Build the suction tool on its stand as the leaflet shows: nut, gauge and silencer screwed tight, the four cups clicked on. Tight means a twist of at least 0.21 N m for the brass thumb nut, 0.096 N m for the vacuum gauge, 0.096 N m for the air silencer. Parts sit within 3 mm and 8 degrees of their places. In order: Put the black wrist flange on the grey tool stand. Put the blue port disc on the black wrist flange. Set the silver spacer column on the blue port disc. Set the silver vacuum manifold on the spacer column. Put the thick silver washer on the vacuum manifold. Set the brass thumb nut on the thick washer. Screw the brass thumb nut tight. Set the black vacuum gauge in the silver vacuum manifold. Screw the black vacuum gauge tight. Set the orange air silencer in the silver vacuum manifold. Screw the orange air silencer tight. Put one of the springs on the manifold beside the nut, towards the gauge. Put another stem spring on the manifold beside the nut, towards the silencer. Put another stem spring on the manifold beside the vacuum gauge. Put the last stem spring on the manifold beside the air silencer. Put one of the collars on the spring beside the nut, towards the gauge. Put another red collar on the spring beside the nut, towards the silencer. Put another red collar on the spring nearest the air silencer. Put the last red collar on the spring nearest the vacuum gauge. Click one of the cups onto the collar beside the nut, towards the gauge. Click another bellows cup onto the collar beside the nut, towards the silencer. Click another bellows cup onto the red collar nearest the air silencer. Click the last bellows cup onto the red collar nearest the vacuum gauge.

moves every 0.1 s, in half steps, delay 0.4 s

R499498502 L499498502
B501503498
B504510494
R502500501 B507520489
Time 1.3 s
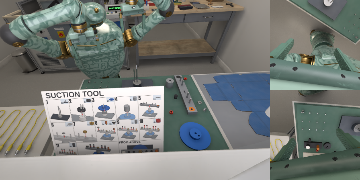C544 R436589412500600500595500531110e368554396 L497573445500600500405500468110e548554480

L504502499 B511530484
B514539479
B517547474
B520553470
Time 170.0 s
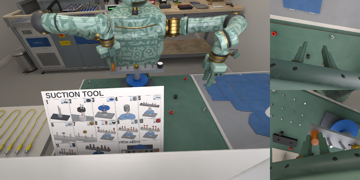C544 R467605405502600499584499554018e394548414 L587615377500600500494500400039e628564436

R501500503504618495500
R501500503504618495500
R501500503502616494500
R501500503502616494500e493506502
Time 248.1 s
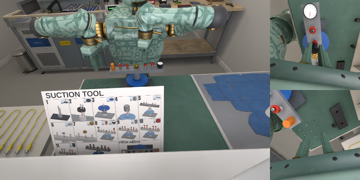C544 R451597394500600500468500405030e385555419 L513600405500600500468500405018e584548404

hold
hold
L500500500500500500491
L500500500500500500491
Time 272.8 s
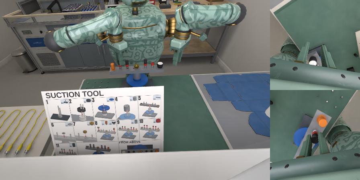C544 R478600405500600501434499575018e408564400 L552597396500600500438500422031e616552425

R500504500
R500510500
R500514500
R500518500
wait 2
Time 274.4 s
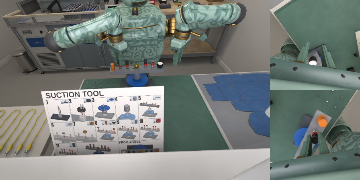C544 R477600405500600501434500575017e407564400 L552597396500600500438500422031e616552425

hold
hold
R499484502 L489492494
R496468501 L475488486500502500500
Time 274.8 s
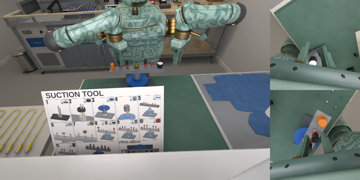C544 R477599405501600501434500575031e407564400 L552597396500600500438500422031e616552425

R476456490 L453494470500510500500
R452454479 L430502457500516500500
R426472468 L418510449500522500500
R413494462 L414518446500526500506
R413516462497500501500 L414524446500530500500
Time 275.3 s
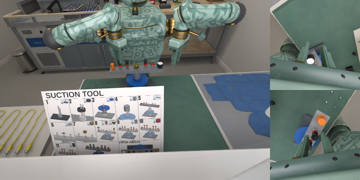C544 R476594405500600501434499575031e406560402 L546596392500600500435500424031e611550420

R422528467 L414526446497534501508
R448532479 L416530446497534501500
R476528490 L416534446499534502504
R492518498 L418538447499536502500
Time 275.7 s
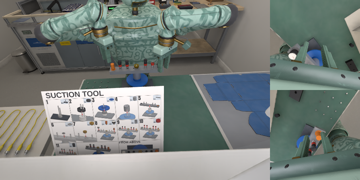C544 R459591397501600501434500575031e391559412 L529599380501600501422501437037e594549408

L419540450497536501500
L421544450497536501500
L423548451497534501500
L425556451497530501500
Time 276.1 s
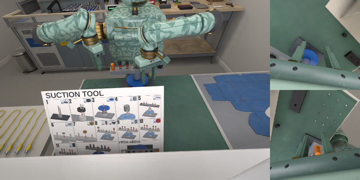C544 R451597393500600500434500575031e385563416 L511607369501600501409501459047e574552400

L430562455497528501500
L442570463497524501500
L456574472497518501500
L474562481497512501500
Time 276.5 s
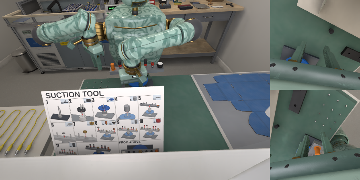C544 R451597394500600500434500575031e385563416 L494617358501600500401501483047e554559397

L488540492
L497520497
hold
L500500500500500500500
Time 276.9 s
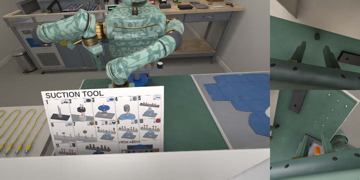C544 R451597394500600500434500575031e385563416 L484632351500600500400500497047e540570397

hold
hold
L503510499500500500488
L504524495
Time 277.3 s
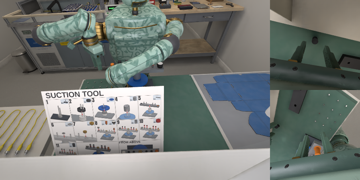C544 R451597394500600500434500575031e385563416 L484634351500600500400500497047e539572397

L503536497
L501542498
L500534500
L500522500
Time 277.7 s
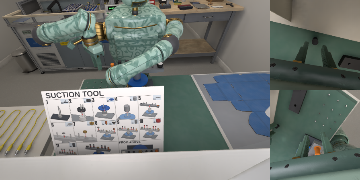C544 R451597394500600500434500575031e385563416 L484637350500600500400500498035e538574397

hold
hold
hold
L499498502499500502465
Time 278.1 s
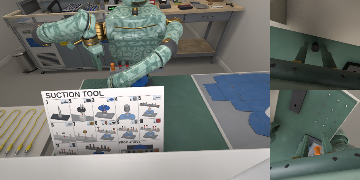C544 R451597394500600500434500575031e385563416 L484644350500600500400500497035e538578397

hold
L502500501
hold
hold
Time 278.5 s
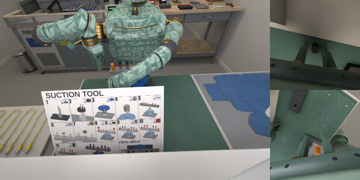C544 R451597394500600500434500575031e385563416 L484644350500600500400500498017e538578397

L499498502
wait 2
L501482503
L503462505498496499500
L510434516500488500500
L519414527501482498500
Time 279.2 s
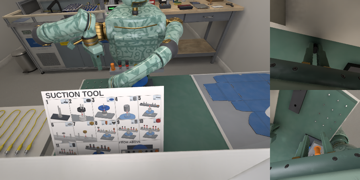C544 R451597394500600500434500575031e385563416 L484645350500600500400500498011e538578397

L530408543501476498500
L539414556502470501500e574444498
L547420565502464501500e581452502
L552426569503462499500
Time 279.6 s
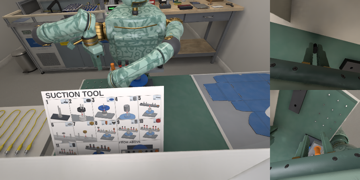C544 R451597394500600500434500575031e385563416 L486634352500600499400500492011e544569396

L553432573503460499500
L555438578503460499500
L558444581503460499500
L560448584502460501500
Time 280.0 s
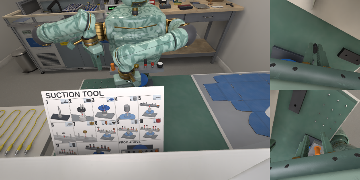C544 R451597394500600500434500575031e385563416 L494616364500600498405499469011e561558397

L559454586502462501500
L561460586504466499500
L562468584504472499500
L558476581503476499500
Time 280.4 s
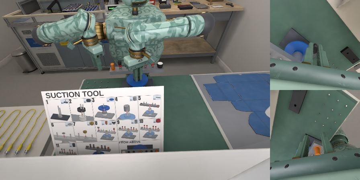C544 R451597394500600500434500575031e385563416 L506604380500600498418499442011e577550401

L543490562503486499500
L527504540503494499500
L513508519
hold
